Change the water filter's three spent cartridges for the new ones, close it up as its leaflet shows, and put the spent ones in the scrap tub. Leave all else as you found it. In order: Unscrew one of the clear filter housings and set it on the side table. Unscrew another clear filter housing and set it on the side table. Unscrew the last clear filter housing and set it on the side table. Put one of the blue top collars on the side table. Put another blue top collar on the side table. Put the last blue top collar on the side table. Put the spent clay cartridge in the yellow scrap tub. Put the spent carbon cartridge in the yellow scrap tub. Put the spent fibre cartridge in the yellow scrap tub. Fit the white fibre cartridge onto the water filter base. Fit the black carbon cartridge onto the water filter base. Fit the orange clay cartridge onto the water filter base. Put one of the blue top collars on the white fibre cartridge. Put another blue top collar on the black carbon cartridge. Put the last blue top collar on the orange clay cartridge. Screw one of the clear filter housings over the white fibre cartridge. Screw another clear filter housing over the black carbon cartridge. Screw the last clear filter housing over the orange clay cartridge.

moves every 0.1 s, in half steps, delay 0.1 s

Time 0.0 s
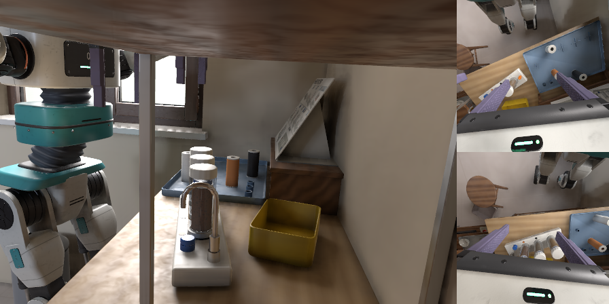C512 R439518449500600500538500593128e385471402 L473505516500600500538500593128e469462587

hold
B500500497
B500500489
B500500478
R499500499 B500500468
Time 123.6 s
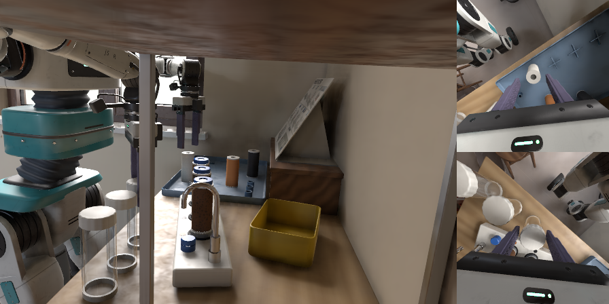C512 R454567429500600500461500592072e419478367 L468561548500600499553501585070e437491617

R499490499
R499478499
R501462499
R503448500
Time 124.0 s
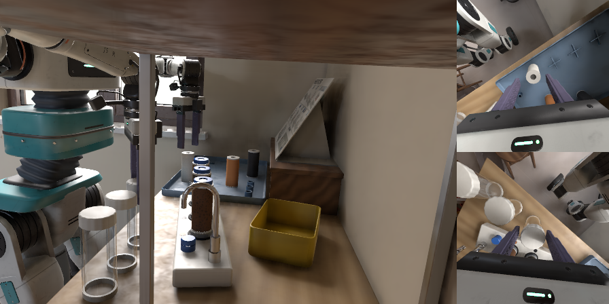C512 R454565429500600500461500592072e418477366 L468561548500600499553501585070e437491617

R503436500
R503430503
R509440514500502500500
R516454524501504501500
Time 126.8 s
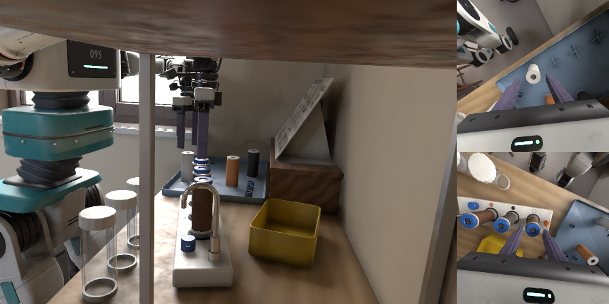C512 R485551469500600500491500600054e446471407 L468561548500600499553501585070e437491617

R501522499
R500516500
R500508500
hold
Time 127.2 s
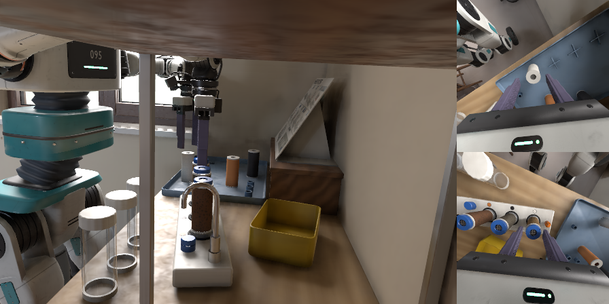C512 R485555469500600500491500600054e446472407 L468561548500600499553500585070e437491617

hold
R500500500500500500495
hold
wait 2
R500500500500500500495
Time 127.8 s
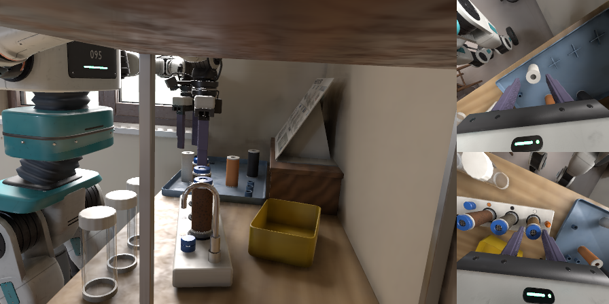C512 R485555469500600500491500600049e446472407 L468561548500600499553501585070e437491617

hold
R500500500500500500495
hold
R500500500500500500495
R500500500500500500504
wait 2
R500498500
R500494500
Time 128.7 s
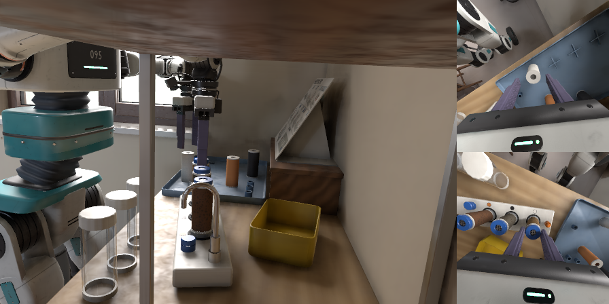C512 R485555469500600500491500600043e446472407 L468561548500600499553501585070e437491617

R500492500
R500494500
R500496500
hold
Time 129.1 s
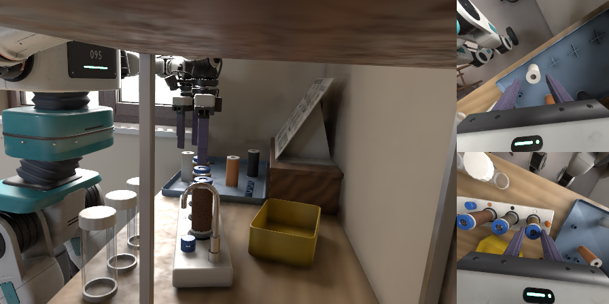C512 R485554469500600500491500600043e446472407 L468561548500600499553501585070e437491617

hold
hold
R499502499
R499504499
R500506500
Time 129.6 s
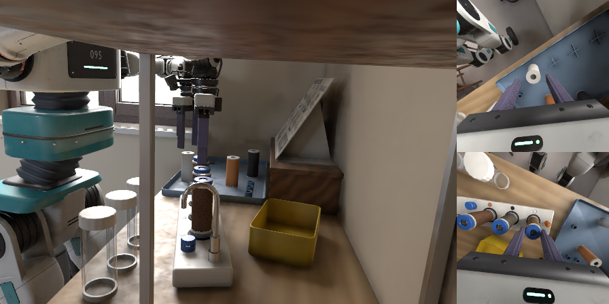C512 R485554469500600500491500600043e446472407 L468561548500600499553501585070e437491617

R500506500
R500504500
hold
hold
R500500500500500500514
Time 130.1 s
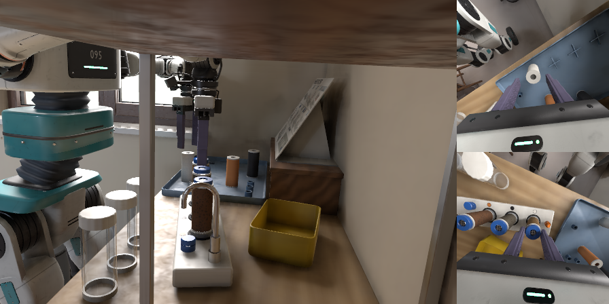C512 R485555469500600500491500600043e446472407 L468561548500600499553501585070e437491617

R500500500500500500507
hold
hold
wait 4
R497498500
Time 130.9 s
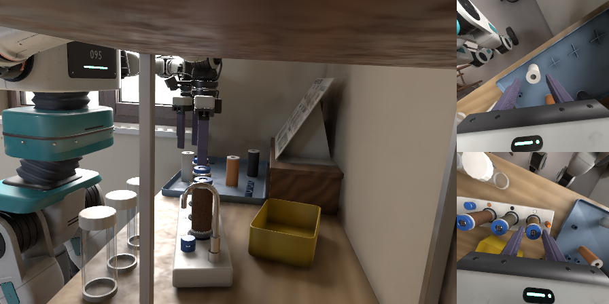C512 R485555469500600500491500600050e446472407 L468561548500600499553501585070e437491617

R497496500
hold
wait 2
R500500500500500500495
hold
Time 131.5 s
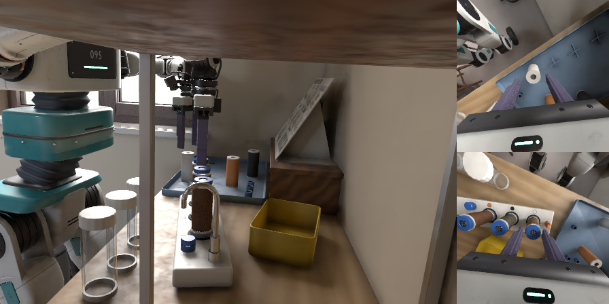C512 R485554469500600500491500600050e446472406 L468561548500600499553501585070e437491617

hold
R500500500500500500495
hold
R500500500500500500495
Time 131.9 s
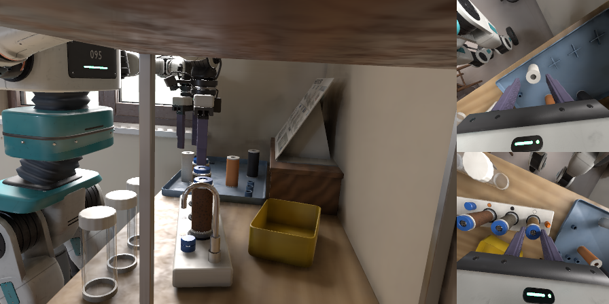C512 R485554469500600500491500600041e446472406 L468561548500600499553501585070e437491617

hold
R500500500500500500495
hold
R500500500500500500495
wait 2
R500494500
R500488500
R500484500
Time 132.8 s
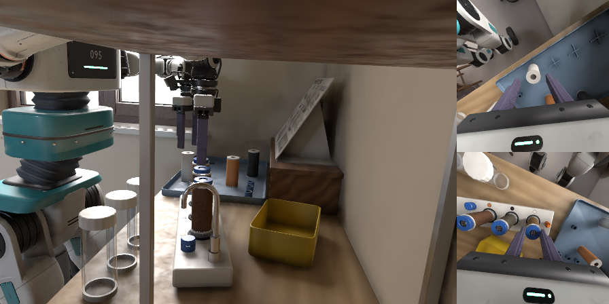C512 R485554469500600500491500600039e446472406 L468561548500600499553501585070e437491617

R500482500
R500482500
R500486500
hold
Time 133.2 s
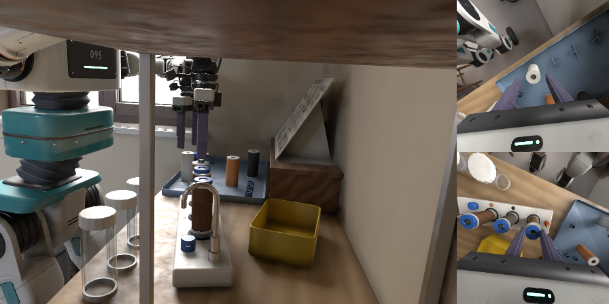C512 R485550469500600500491500600039e445470406 L468561548500600499553501585070e437491617

R500498500
hold
hold
R496498493
R490498484
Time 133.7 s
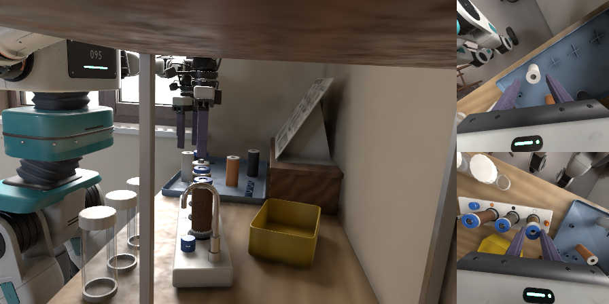C512 R485549469500600500491500600039e445470406 L468561548500600499553501585070e437491617

R480498475
R469498463e479488459
R459498448
R452496435
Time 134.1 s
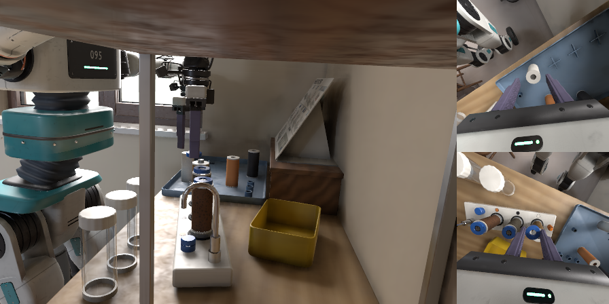C512 R480549462500600500491500600039e442469400 L468561548500600499553501585070e437492617

R447498428
R445498428e449492429
R446496427
R447496428
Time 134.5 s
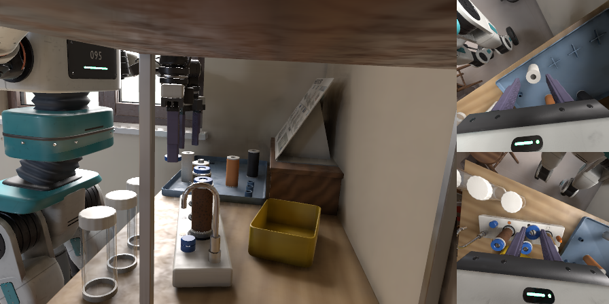C512 R468548446501600500491500600039e432467384 L468561548500600499553501585070e437492617

R452496435
R456498445e447500454
R464506456
R474514469
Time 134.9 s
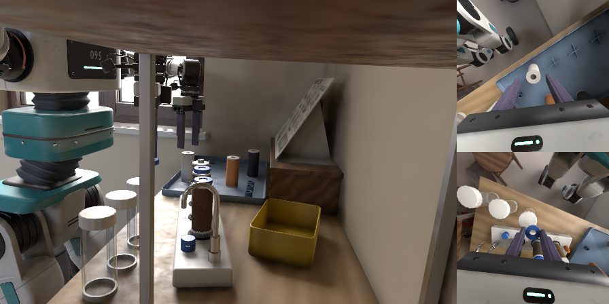C512 R458548433500600500491500600039e420468371 L468561548500600499553501585070e437492617

R484526479
R491532486
R496528493
R499520499
